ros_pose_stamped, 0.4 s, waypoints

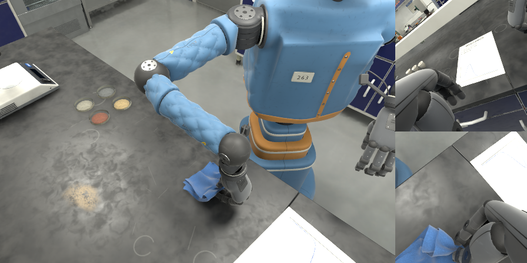R 472 -330 44, -39 -43 -82, 50 65 -57, 0, tips 14 35 123, 24 49 124, 6 51 126, -13 48 121. L 463 25 155, 0 0 -100, -89 45 0, 60, tips 17 -9 124, 27 -85 125, 6 -85 124, -16 -85 121. Camera 870 -415 738, -66 2 -75, 4 100 -1
right_pose: {position: {x: 0.4716, y: -0.3299, z: 0.0440}, orientation: {x: -0.315, y: -0.900, z: 0.278, w: 0.117}}
right_gripper: {position: 0.0000}
right_thumb: {thumb_x: 0.0135, thumb_y: 0.0354, thumb_z: 0.1231}
right_index: {index_x: 0.0236, index_y: 0.0488, index_z: 0.1244}
right_middle: {middle_x: 0.0056, middle_y: 0.0512, middle_z: 0.1258}
right_ring: {ring_x: -0.0126, ring_y: 0.0478, ring_z: 0.1213}
left_pose: {position: {x: 0.4631, y: 0.0247, z: 0.1546}, orientation: {x: 0.526, y: -0.851, z: -0.001, w: 0.002}}
left_gripper: {position: 0.0600}
left_thumb: {thumb_x: 0.0167, thumb_y: -0.0086, thumb_z: 0.1238}
left_index: {index_x: 0.0270, index_y: -0.0850, index_z: 0.1249}
left_middle: {middle_x: 0.0056, middle_y: -0.0852, middle_z: 0.1244}
left_ring: {ring_x: -0.0160, ring_y: -0.0854, ring_z: 0.1211}

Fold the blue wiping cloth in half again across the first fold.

right_pose: {position: {x: 0.4899, y: -0.3065, z: 0.0251}, orientation: {x: -0.320, y: -0.898, z: 0.283, w: 0.101}}
right_thumb: {thumb_x: 0.0217, thumb_y: 0.0716, thumb_z: 0.1052}
right_index: {index_x: 0.0216, index_y: 0.0263, index_z: 0.1122}
right_middle: {middle_x: 0.0056, middle_y: 0.0370, middle_z: 0.1177}
right_ring: {ring_x: -0.0122, ring_y: 0.0478, ring_z: 0.1213}
left_pose: {position: {x: 0.4631, y: 0.0245, z: 0.1545}, orientation: {x: 0.525, y: -0.851, z: -0.001, w: 0.003}}
left_gripper: {position: 0.0597}
left_thumb: {thumb_x: 0.0168, thumb_y: -0.0093, thumb_z: 0.1238}
left_index: {index_x: 0.0267, index_y: -0.0852, index_z: 0.1249}
left_middle: {middle_x: 0.0056, middle_y: -0.0854, middle_z: 0.1244}
left_ring: {ring_x: -0.0160, ring_y: -0.0850, ring_z: 0.1211}
